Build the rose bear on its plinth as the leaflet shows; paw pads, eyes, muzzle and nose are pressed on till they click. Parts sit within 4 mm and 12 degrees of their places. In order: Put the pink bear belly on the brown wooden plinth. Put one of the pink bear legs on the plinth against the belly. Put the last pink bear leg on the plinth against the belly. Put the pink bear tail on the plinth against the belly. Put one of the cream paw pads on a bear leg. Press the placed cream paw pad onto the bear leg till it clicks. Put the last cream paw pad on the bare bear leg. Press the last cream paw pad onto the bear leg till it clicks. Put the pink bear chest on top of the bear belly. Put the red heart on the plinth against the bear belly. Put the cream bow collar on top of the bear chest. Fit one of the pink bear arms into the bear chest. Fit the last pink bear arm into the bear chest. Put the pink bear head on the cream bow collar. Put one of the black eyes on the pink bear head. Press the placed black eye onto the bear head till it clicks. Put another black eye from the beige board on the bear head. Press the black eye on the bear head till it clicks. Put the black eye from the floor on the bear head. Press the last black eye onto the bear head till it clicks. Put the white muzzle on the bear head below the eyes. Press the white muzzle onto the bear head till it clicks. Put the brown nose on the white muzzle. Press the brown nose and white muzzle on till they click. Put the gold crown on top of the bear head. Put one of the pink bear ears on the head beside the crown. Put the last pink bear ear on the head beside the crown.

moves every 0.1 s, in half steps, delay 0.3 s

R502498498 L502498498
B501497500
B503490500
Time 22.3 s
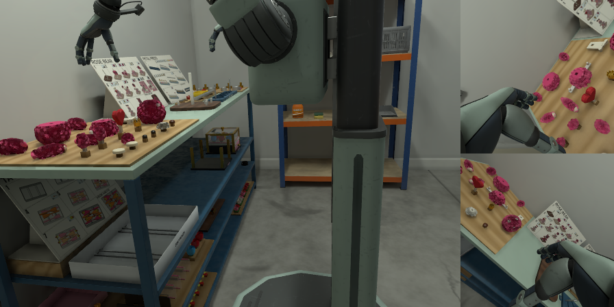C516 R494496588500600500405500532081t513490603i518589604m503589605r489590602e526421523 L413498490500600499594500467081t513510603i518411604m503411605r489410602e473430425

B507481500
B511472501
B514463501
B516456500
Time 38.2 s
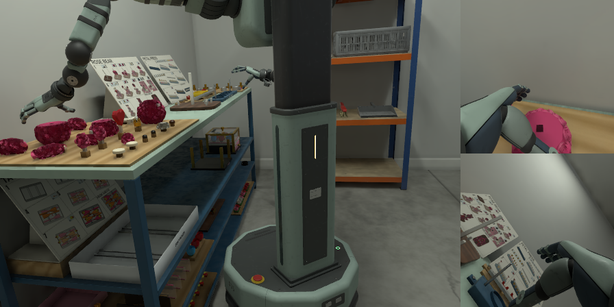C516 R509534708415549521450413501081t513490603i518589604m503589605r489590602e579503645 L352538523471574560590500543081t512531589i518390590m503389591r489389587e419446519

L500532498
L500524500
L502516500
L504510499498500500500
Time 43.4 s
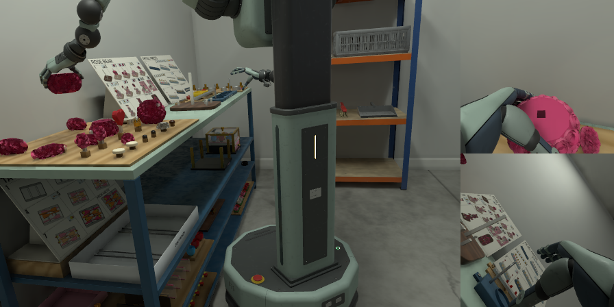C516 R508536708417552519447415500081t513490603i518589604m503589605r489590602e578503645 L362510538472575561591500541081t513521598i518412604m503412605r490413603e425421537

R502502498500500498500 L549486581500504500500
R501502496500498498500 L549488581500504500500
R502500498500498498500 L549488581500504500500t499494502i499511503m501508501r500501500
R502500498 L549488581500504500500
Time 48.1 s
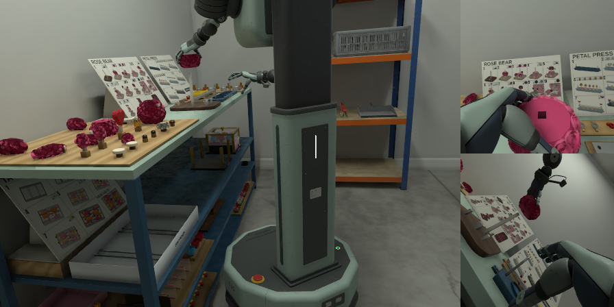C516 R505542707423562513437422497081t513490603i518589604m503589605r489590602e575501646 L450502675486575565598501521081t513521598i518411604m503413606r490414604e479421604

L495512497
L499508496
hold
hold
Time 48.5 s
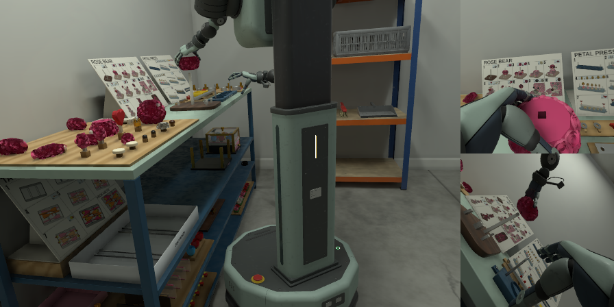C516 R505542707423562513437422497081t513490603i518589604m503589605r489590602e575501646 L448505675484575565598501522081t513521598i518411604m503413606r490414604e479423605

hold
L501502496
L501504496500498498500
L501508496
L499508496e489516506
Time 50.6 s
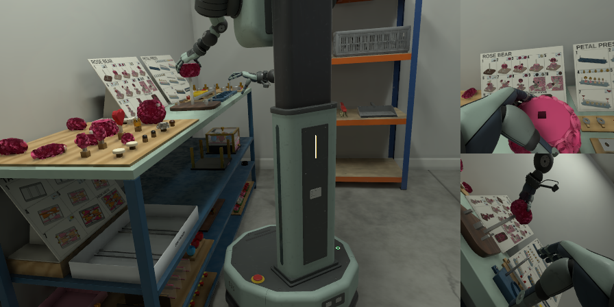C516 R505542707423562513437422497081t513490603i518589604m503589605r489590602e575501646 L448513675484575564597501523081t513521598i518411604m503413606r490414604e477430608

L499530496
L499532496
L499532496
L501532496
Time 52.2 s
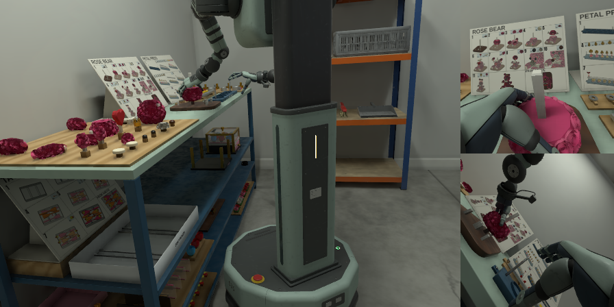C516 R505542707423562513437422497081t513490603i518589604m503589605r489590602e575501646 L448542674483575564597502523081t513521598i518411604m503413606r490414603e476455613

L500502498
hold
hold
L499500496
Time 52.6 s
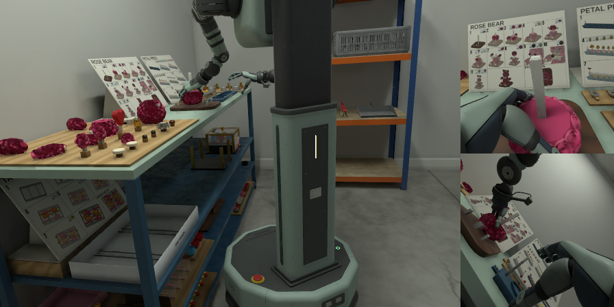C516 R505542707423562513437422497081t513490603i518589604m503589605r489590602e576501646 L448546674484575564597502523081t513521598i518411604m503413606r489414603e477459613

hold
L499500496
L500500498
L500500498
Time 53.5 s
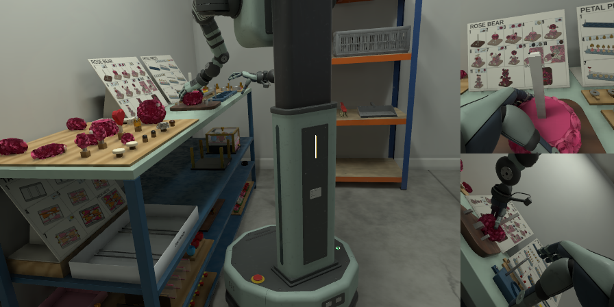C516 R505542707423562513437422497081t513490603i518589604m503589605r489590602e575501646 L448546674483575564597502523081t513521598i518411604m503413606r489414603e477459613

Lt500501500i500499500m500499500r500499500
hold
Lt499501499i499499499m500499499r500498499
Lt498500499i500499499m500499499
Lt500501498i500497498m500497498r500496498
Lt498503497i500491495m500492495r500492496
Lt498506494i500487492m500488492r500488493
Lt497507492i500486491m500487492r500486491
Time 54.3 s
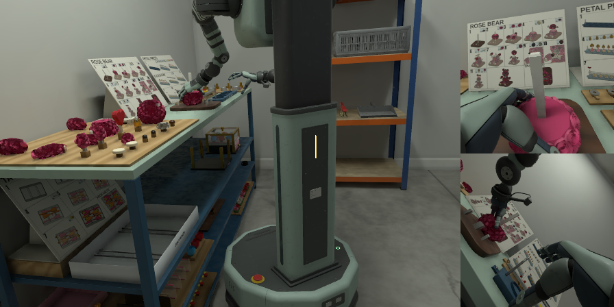C516 R505542707423562513437422497081t513490603i518589604m503589605r489590602e575501646 L448546674484575564597502523081t514525596i518409603m503410605r489412603e477459613

Lt498505493i500490493m500489493
Lt498503494m500493495r500492494
Lr500495496
Lt499502496
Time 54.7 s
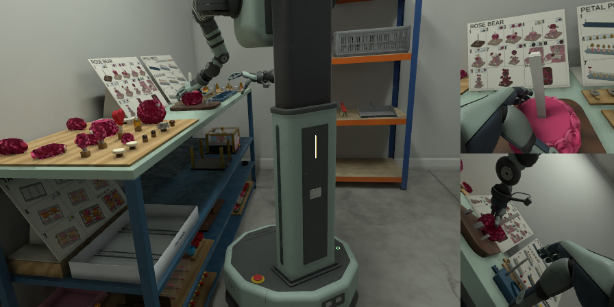C516 R505542707423562513437422497081t513490603i518589604m503589605r489590602e575501646 L448546674483575564597502523081t513531590i518396595m503397597r489398595e477459613

Lt501502496
Lt502503497
Lt503503497
L500498498t504503497
L500490498
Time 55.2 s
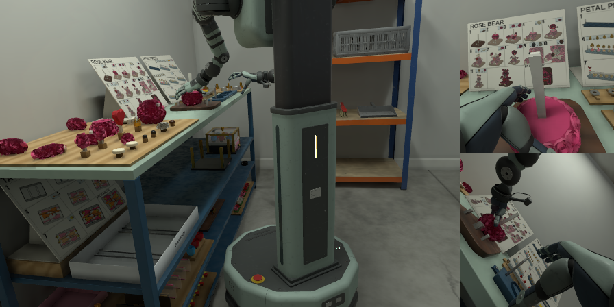C516 R505542707423562513437422497081t513490603i518589604m503589605r489590602e575501646 L448546674484575564597502523081t511531588i518392592m503392593r489392590e477459613

L500478498
L499468496t500501500
L499458496t499500501
L497440497t498499502
L494424493t499498502
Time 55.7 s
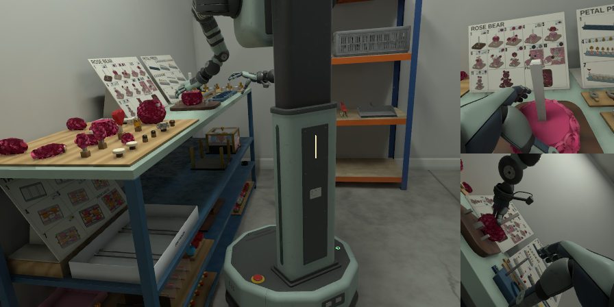C516 R505542707423562513437422497081t513490603i518589604m503589605r489590602e575501646 L448543674483575564597502523081t514532588i518392592m503392593r489392590e476457613

L488424482498500500500t499498502
L479430468494500499500
L465442452492498500500
L458454440490498500500
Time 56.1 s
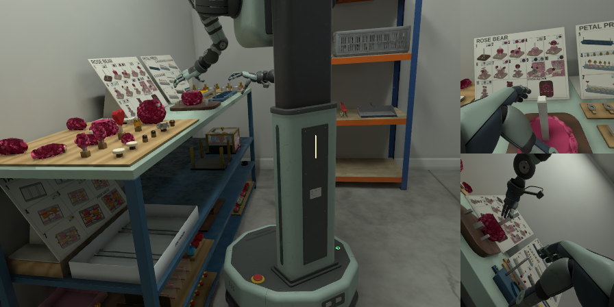C516 R505542707423562513437422497081t513490603i518589604m503589605r489590602e575501646 L448530674483575564597502523081t513530590i518392592m503392593r489392590e474446612

L452464433488498503500
L449468427486496503500
L447472426486494501500
L445472428487494499500
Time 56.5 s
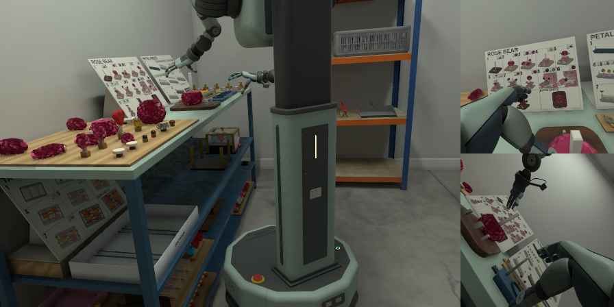C516 R505542707423562513437422497081t513490603i518589604m503589605r489590602e576501646 L440518662483579559597504524081t512530591i518392592m503392593r489392590e467431606

L445478428487492499500
L443484428489488498500
L440492433491486498500
L439500436491482496500
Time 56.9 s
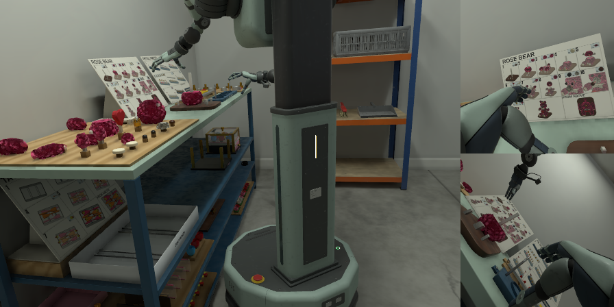C516 R505542707423562513437422497081t513490603i518589604m503589605r489590602e576501646 L428512646480584550596507527081t512530591i518392592m503392593r489392590e458421597

L436510434492478493500
L434516435495476495500
L434516435495474495500
L434516435496474493500
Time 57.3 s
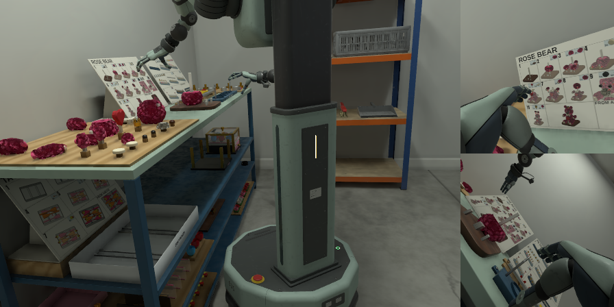C516 R505542707423562513437422497081t513490603i518589604m503589605r489590602e575501646 L415511631477588541592506538081t512530591i518392592m503392593r489392590e450418589

L433516437496474493500
L431518435494474493500
L433518437494474493500
L435518436496474493500
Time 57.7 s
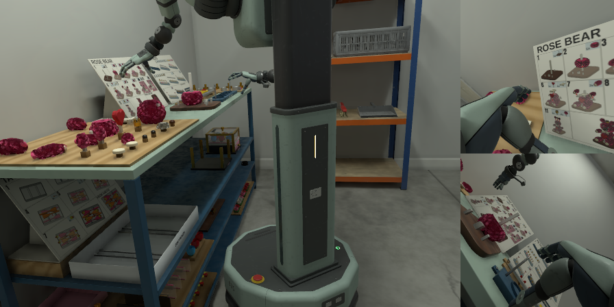C516 R505542707423562513437422497081t513490603i518589604m503589605r489590602e575501646 L400516617475591533583503555081t512530591i518392592m503392593r489392590e441419581

L435518436496474493500
L433518439494474493500
L434522441494476493500
L436526440494478493500
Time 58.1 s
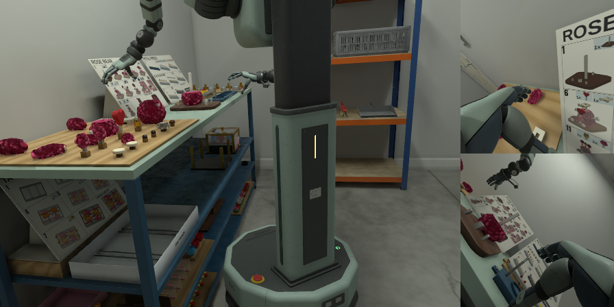C516 R505542707423562513437422497081t513490603i518589604m503589605r489590602e575501646 L384520602474593525570501571081t512530591i518392592m503392593r489392590e433423575

L435528438494478491500
L434530441494480491500
L436534442494482491500
L439536446496482491500
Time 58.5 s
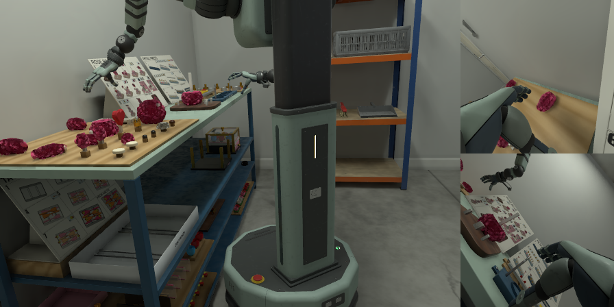C516 R505542707423562513437422497081t513490603i518589604m503589605r489590602e575501646 L369526589476596516556500583081t512530591i518392592m503392593r489392590e427430571

L447530454496484493500
L459522464497488495500
L472514475497492495500
L482508483497496497500
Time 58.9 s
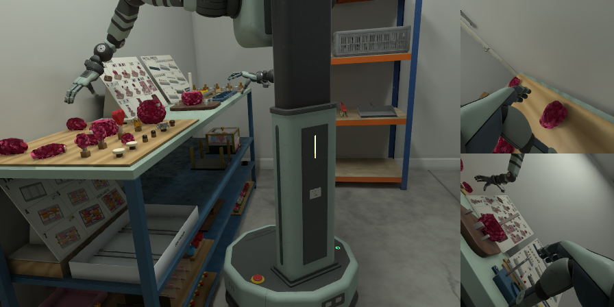C516 R505542707423562513437422497081t513490603i518589604m503589605r489590602e575501646 L355534576482598509544500590081t512530591i518392592m503392593r489392590e423443571

L489504488
L494502491500498500500
L499500494
hold
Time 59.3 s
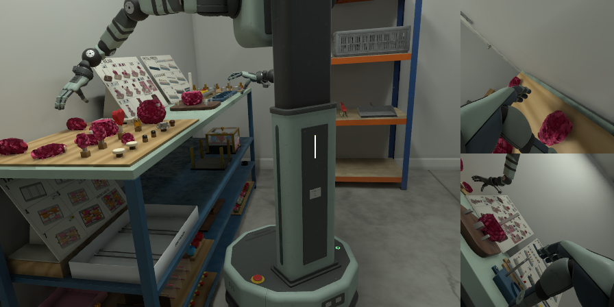C516 R505542707423562513437422497081t513490603i518589604m503589605r489590602e575501646 L349538571486599506539500592081t512530591i518392592m503392593r489392590e422455573

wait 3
L504496499
L506496499
hold
hold
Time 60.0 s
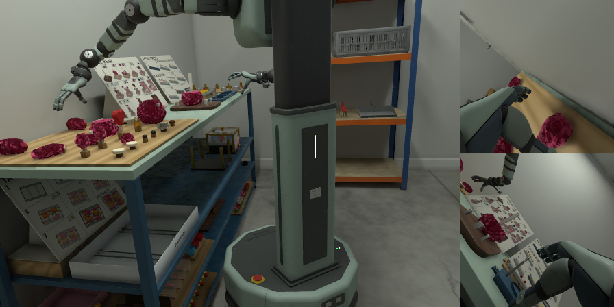C516 R505542707423562513437422497081t513490603i518589604m503589605r489590602e575501646 L348538570486599506538500592081t512530591i518392592m503392593r489392590e422458573

hold
L505504497t500497503i500505504m500503503r500503502
L505512497t500493505i500509506m500506505r500506505
L505520497500502500500t500490507i500512508m500510507r500509507
L503526497500504500500t500490506i500512507m500511507r500511508
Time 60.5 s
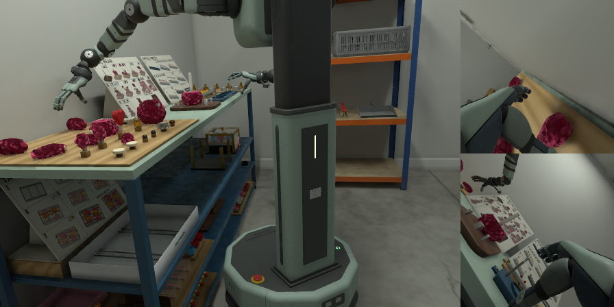C516 R505542707423562513437422497081t513490603i518589604m503589605r489590602e575501646 L348538571486599506538500592081t512530591i518392592m503392593r489392590e422457573

L503528495i500511507m500512507r500511507
L503528495500502500500t500495503i500511505m500511505r500512506
L505528497t500496502i500511503m500512503r500512503
L504526499t500495503i500504501m500505501r500510502
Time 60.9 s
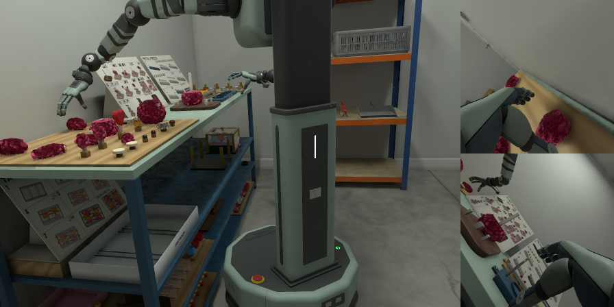C516 R505542707423562513437422497081t513490603i518589604m503589605r489590602e575501646 L348543570486599506539500592081t512521597i518404600m503401600r489400596e422460573

L504524499t500493503i500501500m500503500r500503500
L503520497t500492503i500501500m500503500r500502500
L503512497t500498501m500501501
L504506499t500497501i500505501m500502501
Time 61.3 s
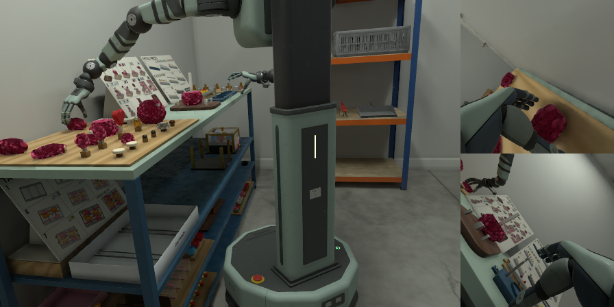C516 R505542707423562513437422497081t513490603i518589604m503589605r489590602e575501646 L348550570486599506540500592081t512514601i518416605m503414605r489415602e423467573

Lt500496501i500501500m500501500
hold
hold
L503498497
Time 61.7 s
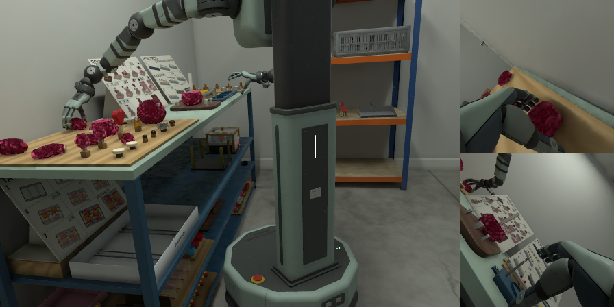C516 R505542707423562513437422497081t513490603i518589604m503589605r489590602e575501646 L348553570486599506540500592080t512509604i518418605m503416606r489416602e424471573

hold
Lt500499500i500503500m500502500r500502500
Lt500495500i500506500m500505500r500506500
Li500506500m500505500
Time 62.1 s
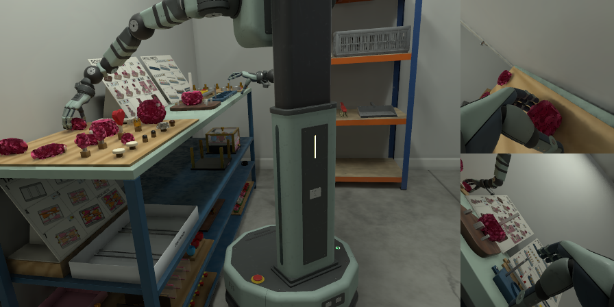C516 R505542707423562513437422497081t513490603i518589604m503589605r489590602e575501646 L348554570486599506540500592075t512505605i518418605m503417605r489416602e424471573

Lt500496500i500506500m500505500r500506500
Lt500496500i500506500m500505500r500506500
Lt500496500i500506500m500505500r500505500
Lt500496500i500506500m500505500r500505500
Lt500496500i500506500m500505500r500505500
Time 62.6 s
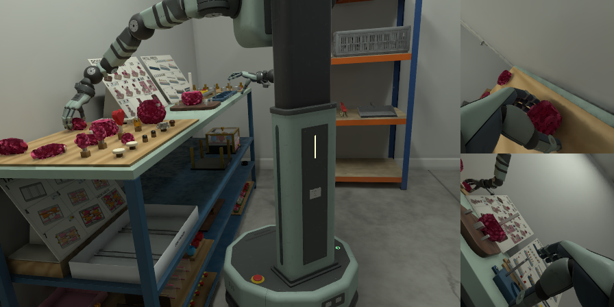C516 R505542707423562513437422497081t513490603i518589604m503589605r489590602e575501646 L348554570486599506540500592064t512500605i518424605m503422605r490422602e424471573

Lt500496500i500506500m500505500r500505500
Lt500496500i500505500m500505500r500505500
Lt500496500i500505500m500505500r500505500
Lt500501500i500499500m500505500r500505500
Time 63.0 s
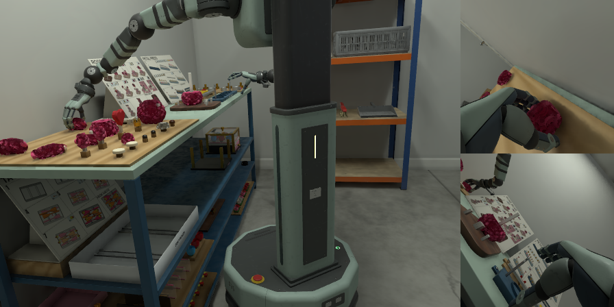C516 R505542707423562513437422497081t513490603i518589604m503589605r489590602e575501646 L348554570486599506540500592053t512496605i518432605m503428605r490429602e424471573

Lm500505500r500505500
Lt500498500i500501500m500499500r500505500
Lt501490500i500505500m500500499
Lt501483499i499509499m500501499r500501500
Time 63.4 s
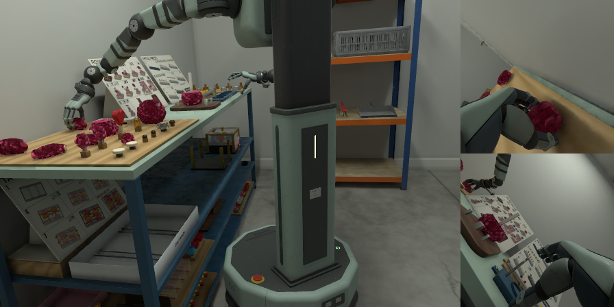C516 R505542707423562513437422497081t513490603i518589604m503589605r489590602e575501646 L348554570486599506540500592048t512494605i518435605m503434605r490435602e424471573

Lt501480498i499510498m500505499r500503499
Lt500482498
Lt500482498i500511498m500506499
hold
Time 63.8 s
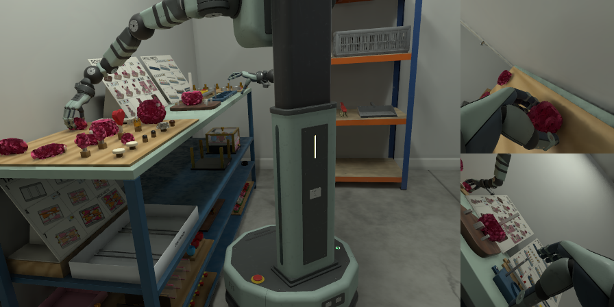C516 R505542707423562513437422497081t513490603i518589604m503589605r489590602e575501646 L348554570486599506540500592046t513494605i518435605m503434605r489437602e424471573

hold
L503488497
L505480497
L505468497
L507456494500500502500
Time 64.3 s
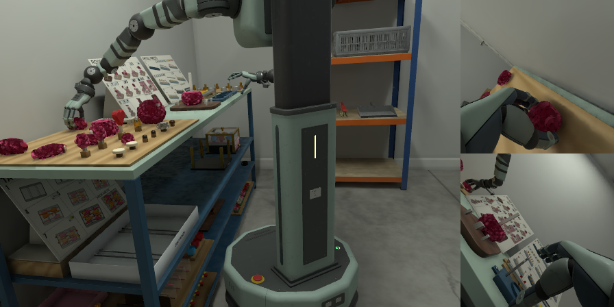C516 R505542707423562513437422497081t513490603i518589604m503589605r489590602e575501646 L348554570486599506540500592045t513493605i518436605m503435605r489437602e424471573

L516442488501502504500
L529430483503506505500
L539422481504508507500t499482498
L546420484504512507500
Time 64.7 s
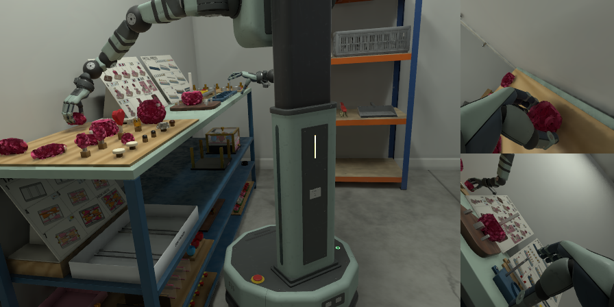C516 R505542707423562513437422497081t513490603i518589604m503589605r489590602e575501646 L349548569486599506540500592045t513493605i518436605m503435605r489437602e422463572

L553430501503516505500
L560446520501520504500
L564460539500526502500
L569470554500532500500
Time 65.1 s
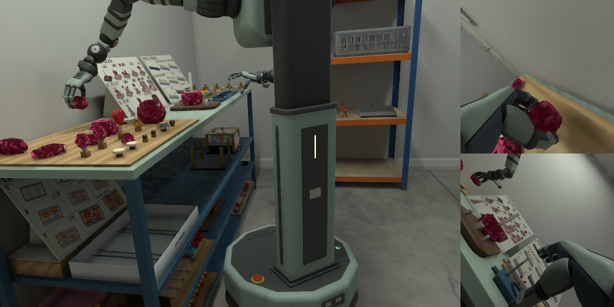C516 R505542707423562513437422497081t513490603i518589604m503589605r489590602e576501646 L356531566481598510546500589045t513493605i518436605m503435605r489437602e420439561

L573472560498534498500
L573472560498532498500
L573474562500532498500e519472514
L571474562500534498500
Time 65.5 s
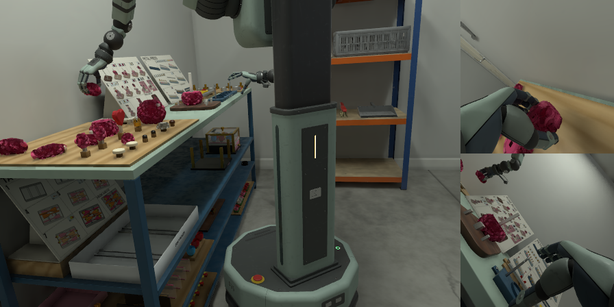C516 R505542707423562513437422497081t513490603i518589604m503589605r489590602e575501646 L370522575482597514563501578045t513493605i518436605m503435605r489437602e424426556

L571476562500534498500
L575480563500534498500t498482498r501503500
L573480564500534498500
L571480564498532498500
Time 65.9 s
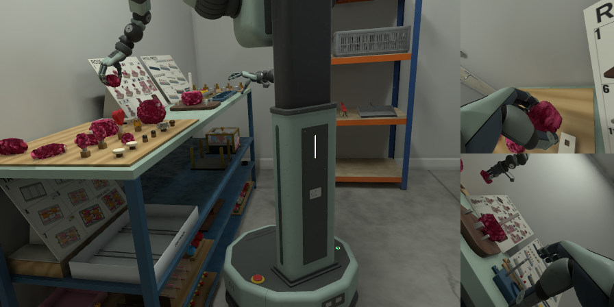C516 R505542707423562513437422497081t513490603i518589604m503589605r489590602e575501646 L385516589486598517581501559045t513493605i518436605m503435605r489437602e429418559

L573482564498530500500
L573484564500528500500
L574486566500526498500
L574488566498526498500
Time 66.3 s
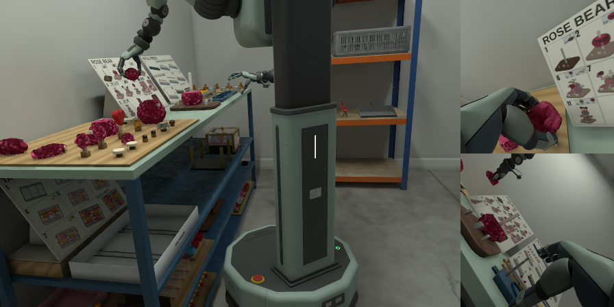C516 R505542707423562513437422497081t513490603i518589604m503589605r489590602e575501646 L402512604492598519593501536044t512493605i518436605m503435605r490437602e436413566

L573492564498524500500e536500543
L571494562500524500500t501482498r500504499
L571496562500522498500
L573496562500522498500
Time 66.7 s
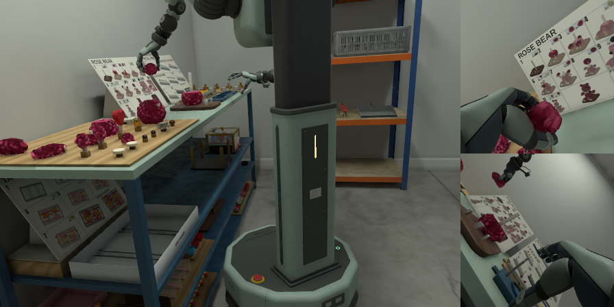C516 R505542707423562513437422497081t513490603i518589604m503589605r489590602e575501646 L418509619496598519599501516044t511493605i518436605m503435605r490437602e445409575

L573496562498524500500
L573494562498524500500
L573492562500522500500
L571492562500522500500
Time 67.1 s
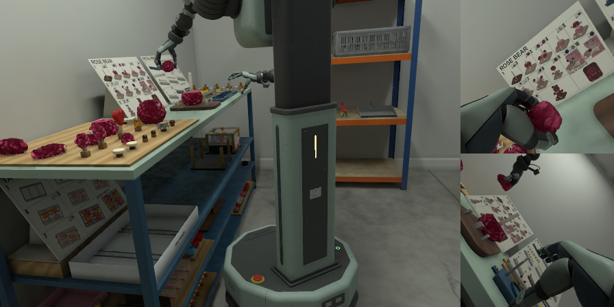C516 R505542707423562513437422497081t513490603i518589604m503589605r489590602e575501646 L434509633500598518600500499045t512493605i518436605m503435605r489437602e453410584

L571492564500522500500
L572494566500522500500
L571494564498524498500
L569492563498524498500
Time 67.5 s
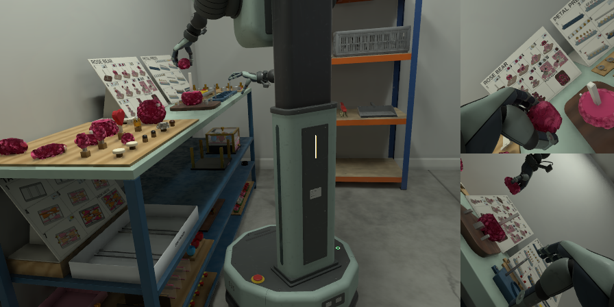C516 R505542707423562513437422497081t513490603i518589604m503589605r489590602e575501646 L450507648502599517598501481044t512493605i518436605m503435605r489437602e464411592

L556492551500518500500
L543496540500514500500
L529498528500510500500
L519498520500508500500
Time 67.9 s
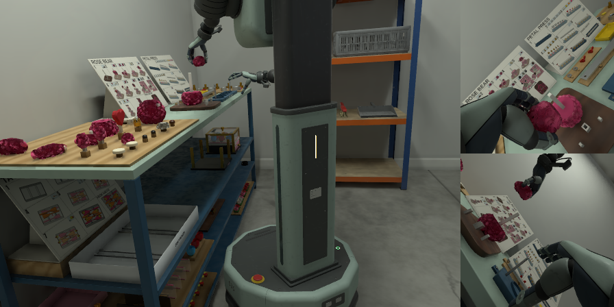C516 R505542707423562513437422497081t513490603i518589604m503589605r489590602e575501646 L466506663506599514593500464044t512493605i518436605m503435605r489437602e475414598

L513498513
L510498506502504500500
L504498501
hold
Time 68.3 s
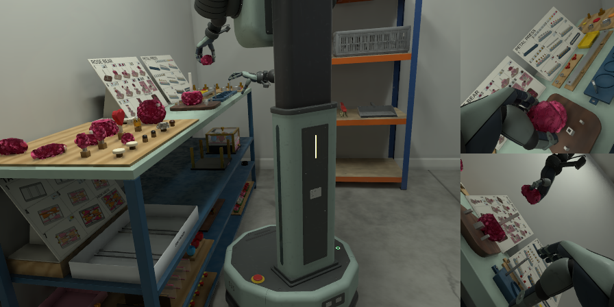C516 R505542707423562513437422497081t513490603i518589604m503589605r489590602e575501646 L474506670507599513590500456044t512493605i518436605m503435605r489437602e480416601

hold
hold
hold
L497500497
L495500495
